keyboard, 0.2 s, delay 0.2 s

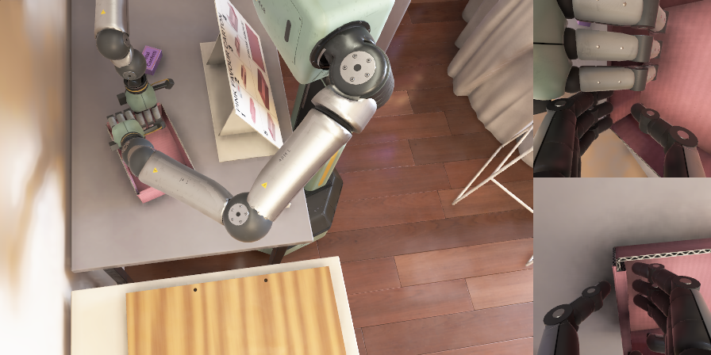R -245 1259 709, 3 100 -6, 46 -7 -89, 25, tips 0 -23 145, 23 21 146, 0 20 146, -23 21 146. L -296 1221 653, -35 67 66, 30 74 -60, 21, tips 0 20 145, 23 -19 147, 0 -19 147, -23 -18 147. Base. Camera 1285, 8 92 39, 100 -8 0

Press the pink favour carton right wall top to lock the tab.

L> a3 r11 w3 x19 index 0 1 0
